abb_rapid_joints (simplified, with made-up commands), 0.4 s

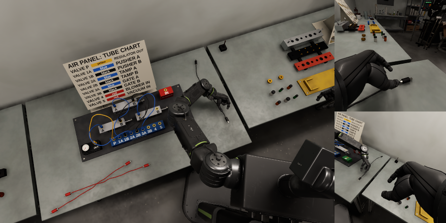R joints 126 77 -115 117 122 -56 6, 433 -219 381, -24 35 -91, 82 57 0, 15, tips 13 20 105, 13 58 105, 6 37 62, -8 34 55, -18 33 50. L joints 57 36 -88 61 140 -61 -49, 472 114 58, -59 -39 -71, -53 85 -4, 15, tips 13 -20 104, 12 -58 105, 5 -36 62, -8 -34 56, -18 -33 50. Torso joints 848. Base. Camera -24 353 1220, 34 7 -94, 18 -98 -1
T_ROB_R: MoveAbsJ [125.5,76.9,-114.9,116.7,122.2,-56.3,6.5], v10, fine, tool0;
T_ROB_R: g_MoveTo 14.6;
T_ROB_R: Set_thumb [12.5,20.2,104.8];
T_ROB_R: Set_index [13.0,58.1,105.4];
T_ROB_R: Set_middle [5.6,36.8,62.3];
T_ROB_R: Set_ring [-8.2,34.0,55.2];
T_ROB_R: Set_little [-17.9,33.0,50.2];
T_ROB_L: MoveAbsJ [57.1,36.1,-88.1,61.2,139.9,-60.8,-48.9], v10, fine, tool0;
T_ROB_L: g_MoveTo 14.6;
T_ROB_L: Set_thumb [12.9,-20.0,104.5];
T_ROB_L: Set_index [12.3,-58.0,105.0];
T_ROB_L: Set_middle [5.3,-36.5,62.1];
T_ROB_L: Set_ring [-8.2,-34.1,55.7];
T_ROB_L: Set_little [-18.4,-33.2,50.0];
Set_torso [848.0];
Set_base [0.0,0.0,0.0];

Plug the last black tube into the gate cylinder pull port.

T_ROB_R: g_MoveTo 14.3;
T_ROB_R: Set_thumb [12.6,21.0,104.8];
T_ROB_R: Set_middle [5.5,36.9,62.4];
T_ROB_R: Set_ring [-8.3,34.2,55.1];
T_ROB_R: Set_little [-17.9,33.1,50.0];
T_ROB_L: MoveAbsJ [54.7,37.7,-88.6,67.3,138.4,-55.3,-47.4], v80, fine, tool0;
T_ROB_L: g_MoveTo 14.7;
T_ROB_L: Set_thumb [13.0,-20.0,104.5];
T_ROB_L: Set_index [12.5,-58.8,105.1];
T_ROB_L: Set_middle [5.2,-36.4,62.2];
T_ROB_L: Set_ring [-8.2,-34.1,55.8];
T_ROB_L: Set_little [-18.1,-33.2,49.2];
